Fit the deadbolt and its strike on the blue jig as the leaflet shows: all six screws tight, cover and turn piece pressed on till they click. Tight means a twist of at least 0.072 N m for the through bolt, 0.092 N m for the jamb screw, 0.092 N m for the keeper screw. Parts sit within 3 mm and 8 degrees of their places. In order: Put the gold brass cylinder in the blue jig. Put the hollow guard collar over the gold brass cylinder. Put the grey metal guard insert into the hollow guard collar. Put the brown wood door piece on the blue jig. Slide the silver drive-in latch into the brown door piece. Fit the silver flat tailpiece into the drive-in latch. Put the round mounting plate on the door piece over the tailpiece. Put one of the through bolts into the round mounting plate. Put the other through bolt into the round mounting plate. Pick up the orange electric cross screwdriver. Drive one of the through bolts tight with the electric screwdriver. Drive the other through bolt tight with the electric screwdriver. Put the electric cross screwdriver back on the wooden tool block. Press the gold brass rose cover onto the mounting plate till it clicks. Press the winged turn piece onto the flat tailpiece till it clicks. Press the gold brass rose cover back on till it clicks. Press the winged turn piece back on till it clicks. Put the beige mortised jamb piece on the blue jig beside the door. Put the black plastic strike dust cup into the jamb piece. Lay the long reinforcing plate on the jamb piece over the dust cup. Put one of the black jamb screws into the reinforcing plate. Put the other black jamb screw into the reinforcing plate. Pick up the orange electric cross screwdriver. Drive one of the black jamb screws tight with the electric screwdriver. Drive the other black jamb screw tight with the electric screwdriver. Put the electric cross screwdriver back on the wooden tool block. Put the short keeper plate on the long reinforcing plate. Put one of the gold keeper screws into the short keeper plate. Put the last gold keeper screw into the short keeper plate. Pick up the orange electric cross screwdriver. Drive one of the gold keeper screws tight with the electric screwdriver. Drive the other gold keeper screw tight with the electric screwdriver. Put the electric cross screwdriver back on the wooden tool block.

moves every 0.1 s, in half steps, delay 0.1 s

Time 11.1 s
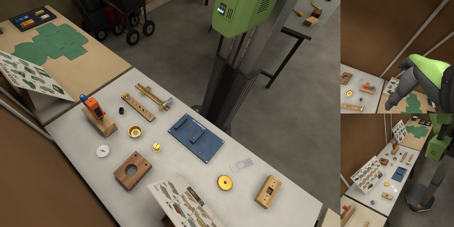C558 R437492394500600499419499441096t515488623i521606624m504606625r487607622e494500434

R500456500e489466493
R497464499e473484481
R497474499e479488486
R497482499e492486494
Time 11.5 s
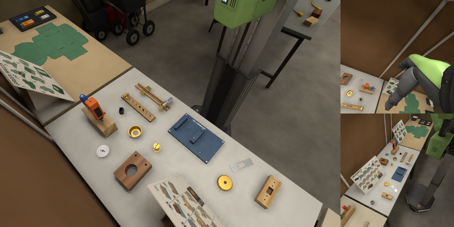C558 R436485394500600499419500441096t515488623i521606624m504606625r487607622e490495431

R502488499e503486501
hold
hold
R500498500
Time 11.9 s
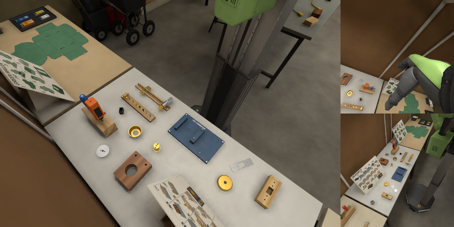C558 R437483394500600500419500441096t515488623i521606624m504606625r487607622e490494431

hold
hold
hold
B500500504
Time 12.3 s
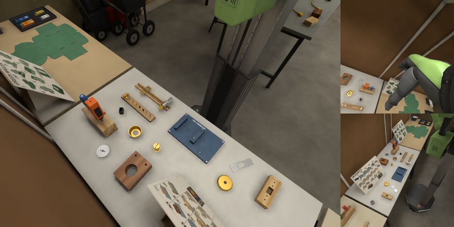C558 R436483394500600499419500441096t515488623i521606624m504606625r487607622e491493432

B500500511
B500500520
R501500496 B500500528
R503500495 B500500537
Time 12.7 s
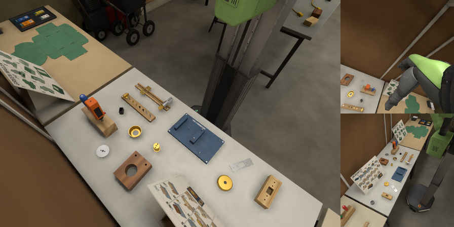C558 R438483389500600499421500438096t515488623i521606624m504606625r487607622e491493429

B500500544
B500500551
R501500497 B500500557
R501500497 B500500564
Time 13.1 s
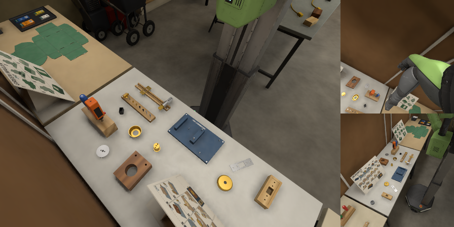C558 R447483367501600500432500427096t515488623i521606624m504606625r487607622e493493415

B500500569
B500500574
R503498497 B500500577
B500500581
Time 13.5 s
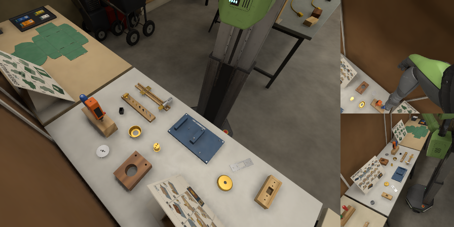C558 R465483341501600500448500414096t515488623i521606624m504606625r487607622e500492398

B500500584
B500500586
B500500587
B500500587
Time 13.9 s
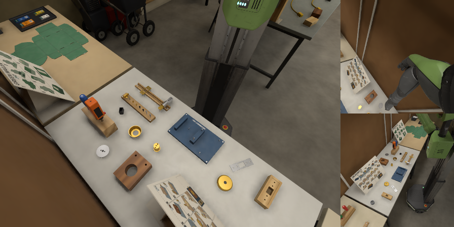C558 R492483315501600500471500404096t515488623i521606624m504606625r487607622e512492380

B500500587
B500500585
B500500582
B500500580
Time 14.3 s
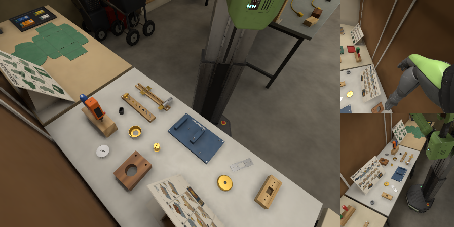C558 R524483298501600500495500400096t515488623i521606624m504606625r487607622e528492365

B500500577
B500500572
B500500566
B500500560
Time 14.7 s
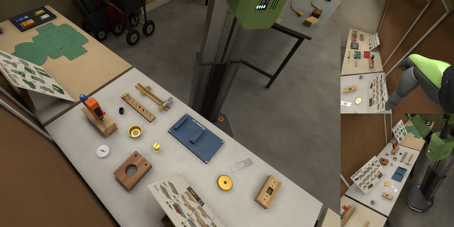C558 R551483289501600500514500401096t515488623i521606624m504606625r487607622e540492357

B500500554
R496500501 B500500547
B500500539
B500500532
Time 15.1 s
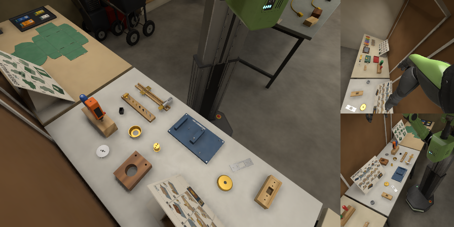C558 R573483287501600500529500404096t515488623i521606624m504606625r487607622e554492351

B500500524
B500500516
R496498501
hold
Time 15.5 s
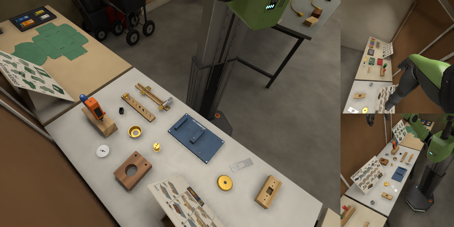C558 R583483287501600500535500406096t515488623i521606624m504606625r487607622e560493350

R496500501
hold
hold
hold
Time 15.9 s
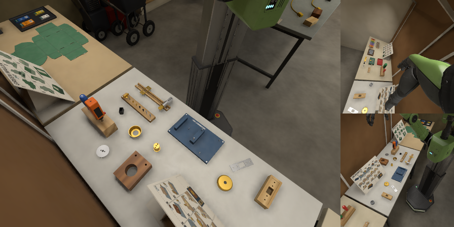C558 R582483287501600500535500406096t515488623i521606624m504606625r487607622e560493349

hold
hold
hold
hold
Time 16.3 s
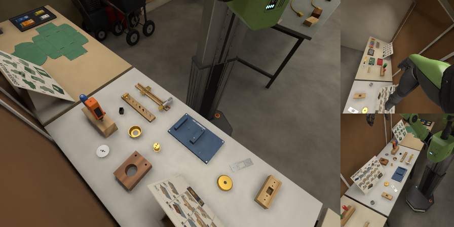C558 R582483287501600500535500406096t515488623i521606624m504606625r487607622e560493349

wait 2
Ri501500500r500495501
Rm501500500r500472499
Ri502500500m502500500r501440477
Rr502442452
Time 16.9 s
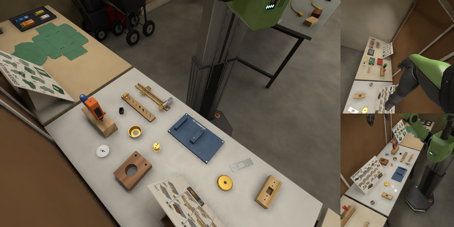C558 R582483287501600500535500406096t515488623i522605624m504606625r487597623e560493349

Rr505469452
Rr502493469
hold
Rr500500495
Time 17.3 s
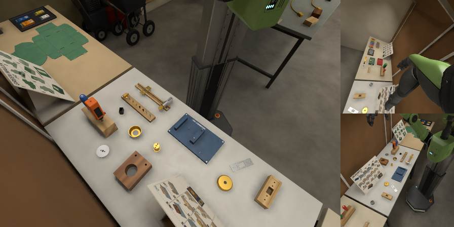C558 R582483287501600500535500406096t515488623i523606624m506606625r490540570e560493349

R499500498t500506501i500490501m500493500
R501504489499502498500t500512501i500485501m500488500
R498508475496506495500t500513501i501487500m500488500
R497516459493510492500t500513500i501489500m500488500
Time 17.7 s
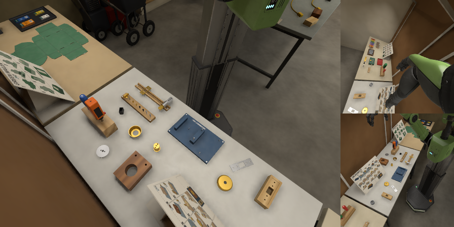C558 R582483286501600500534500406088t515494624i523595626m506599625r490541567e560493349

R495528445490514488500t500512500i500495500m500488500
R492542435489518487500t500506500i500494500m500489500
R489558432491522484500t500505500i500495500m500495500
R485570433491524484500i500498500m500499500
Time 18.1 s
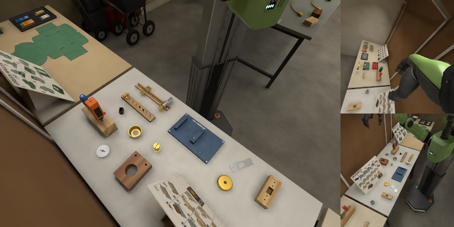C558 R581489276508599493525491404061t515509624i524585625m506584625r490541566e561504339

R483580438491524486500t501514499i499494500m500495499r500500498
R479586448494524487500t500501500i500499500m500499500r500499500
R477592455496524489500t500499500
R475598462496522489500r500500501
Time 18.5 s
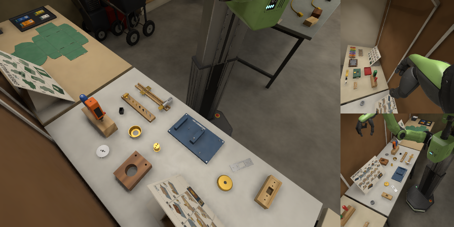C558 R578505262517597485507484402048t516517624i523580625m506580625r490540565e561525327

R473602469497522490500
R470602478499522492500
R471602488500520494500
R472602496501520496500
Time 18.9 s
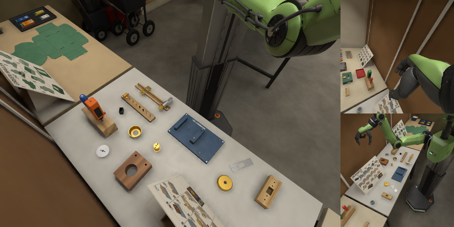C558 R572528255522595480487482402054t515512624i524581625m506581625r490540566e557554320

R471602503501518496500
R469600508503518497500
R471600513503518497500
R470600518504518499500
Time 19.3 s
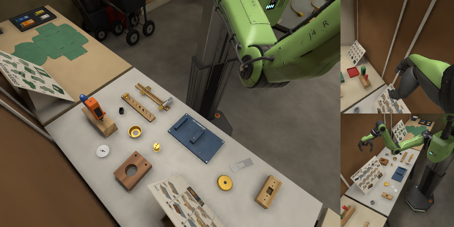C558 R567547255522595477475483405054t515512624i524581625m506581625r490540566e552570321

R470600524504516499500
R470600531504516501500
R472600536504516501500
R472598543504516501500
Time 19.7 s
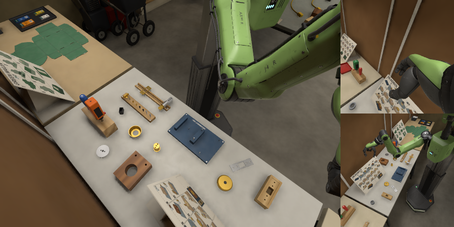C558 R560570261520595476462485409054t515512624i524581625m506581625r490540566e543594329

R471594547504514501500
R471592547505514503500
R471590549505512503500
R470588551505512503500
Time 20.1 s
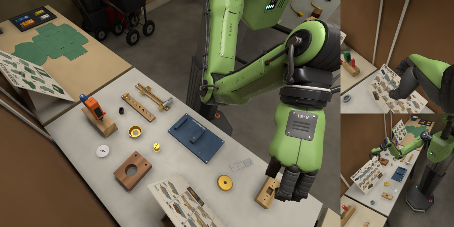C558 R555588269517596477454487412054t515512624i524581625m506581625r490540566e536606337

R469586556505512503500
R469584560507512502500
R469584562508512504500
R467582563508512504500
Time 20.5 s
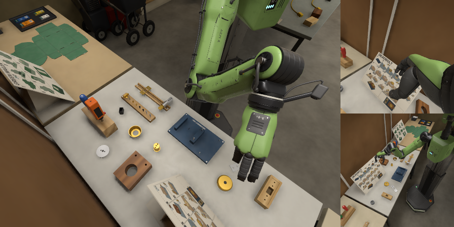C558 R547608282512597479445489417054t515512624i524581625m506581625r490540566e523620354

R467580563508512504500
R466578563508512504500
R463578562509512503500
R463576562509512503500
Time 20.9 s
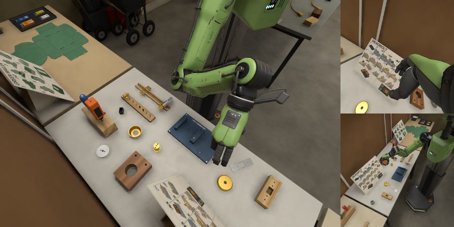C558 R540625296508598483439491422054t515512624i524581625m506581625r490540566e511625370

R461574563509512503500
R459574561509512503500
R456574558509512503500
R452576553508514504500
